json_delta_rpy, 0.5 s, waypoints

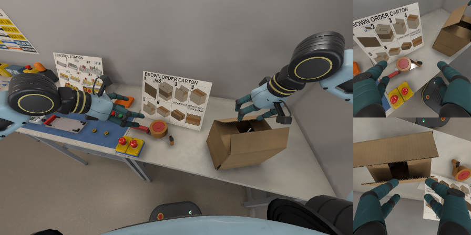R 384 -297 1172, 24 -2 -97, 9 100 0, 51, tips 18 -34 131, 19 34 131, -19 34 131, -19 -34 131. L 437 125 1175, 40 -58 -71, -82 -57 1, 98, tips 18 58 131, 19 -57 131, -19 -57 131, -19 58 131. Base. Head -6 50. Camera 131 -11 1486, 64 -7 -77, -10 -99 0

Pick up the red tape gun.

{"right": {"position": {"x": -1.3, "y": 2.2, "z": 0.9}, "rotation": {"roll": 0.0, "pitch": -0.1, "yaw": 0.0}, "thumb": {"thumb_x": 0.0, "thumb_y": 0.0, "thumb_z": -0.2}, "middle": {"middle_x": 0.0, "middle_y": 0.4, "middle_z": 0.0}, "ring": {"ring_x": 0.0, "ring_y": -0.4, "ring_z": 0.0}}, "left": {"position": {"x": -1.4, "y": 2.1, "z": 0.3}, "rotation": {"roll": -0.1, "pitch": -0.1, "yaw": 0.0}, "thumb": {"thumb_x": 0.0, "thumb_y": -0.2, "thumb_z": 0.7}, "index": {"index_x": 0.0, "index_y": -0.1, "index_z": 0.3}, "middle": {"middle_x": 0.0, "middle_y": -0.3, "middle_z": -0.1}, "ring": {"ring_x": 0.0, "ring_y": 0.3, "ring_z": 0.3}}, "base": {"forward": -10.8, "left": 62.2, "turn_left": 12.1}, "head": {"pan": 0.1, "tilt": 0.0}}
